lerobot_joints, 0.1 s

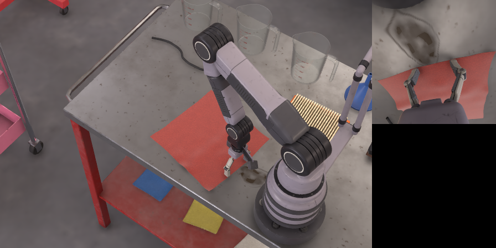R joints 11 64 146 0 -28 1, 208 -39 14, -4 1 -100, 20 98 0, 70. Camera -248 838 1656, 34 -46 -82, -81 -59 -1
{"j1.pos": 10.8, "j2.pos": 64.1, "j3.pos": 146.3, "j4.pos": -0.3, "j5.pos": -28.3, "j6.pos": 1.1, "grip.pos": 76}

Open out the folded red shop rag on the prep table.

{"j1.pos": 14.1, "j2.pos": 62.3, "j3.pos": 145.5, "j4.pos": 0.4, "j5.pos": -22.5, "j6.pos": -2.8, "grip.pos": 63}
